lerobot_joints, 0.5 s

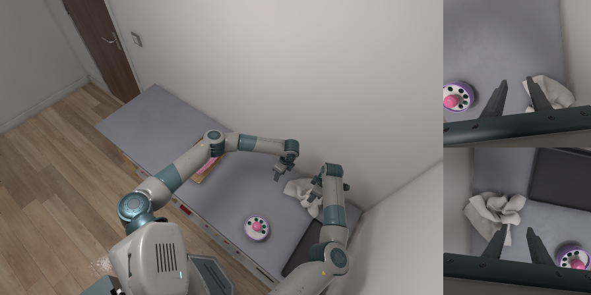R joints 79 9 -76 51 -107 92 116, 776 -80 163, 0 1 -100, -97 -25 0, 46. L joints 79 18 -81 68 -102 91 147, 731 103 163, 0 1 -100, 99 13 0, 46. Torso joints 784. Base. Camera 147 -164 1283, 34 44 -83, 78 -63 -1
{"right_j1.pos": 78.5, "right_j2.pos": 8.7, "right_j3.pos": -75.7, "right_j4.pos": 50.8, "right_j5.pos": -106.8, "right_j6.pos": 91.8, "right_j7.pos": 115.9, "right_grip.pos": 36, "left_j1.pos": 79.1, "left_j2.pos": 17.8, "left_j3.pos": -81.2, "left_j4.pos": 68.2, "left_j5.pos": -101.9, "left_j6.pos": 91.2, "left_j7.pos": 146.8, "left_grip.pos": 36, "t1.pos": 784.2, "forward.pos": 0.0, "left.pos": 0.0, "turn_left.pos": 0.0}

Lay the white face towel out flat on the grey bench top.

{"right_j1.pos": 78.5, "right_j2.pos": 8.7, "right_j3.pos": -75.7, "right_j4.pos": 50.7, "right_j5.pos": -106.8, "right_j6.pos": 91.8, "right_j7.pos": 115.7, "right_grip.pos": 36, "left_j1.pos": 79.2, "left_j2.pos": 17.7, "left_j3.pos": -81.2, "left_j4.pos": 68.0, "left_j5.pos": -101.9, "left_j6.pos": 91.2, "left_j7.pos": 146.8, "left_grip.pos": 36, "t1.pos": 784.1, "forward.pos": 2.0, "left.pos": -21.3, "turn_left.pos": -1.5}
